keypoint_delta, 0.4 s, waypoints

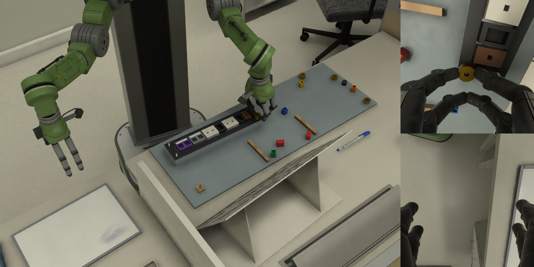R -421 1037 868, 0 100 0, 60 0 -80, 126, tips 18 -74 147, 18 74 147, -18 74 147, -18 -74 147. L 180 1064 1061, 11 99 9, -66 0 75, 15, tips 19 14 145, 18 -17 145, -18 -5 143, -18 5 143. Base. Camera 1129, -1 74 67, 100 2 0

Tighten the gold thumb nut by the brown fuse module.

R500500500498500499501500501i500500500m500500500 L501500499515499487490499504t500470483i500541473m500535474r500465474 B500500500
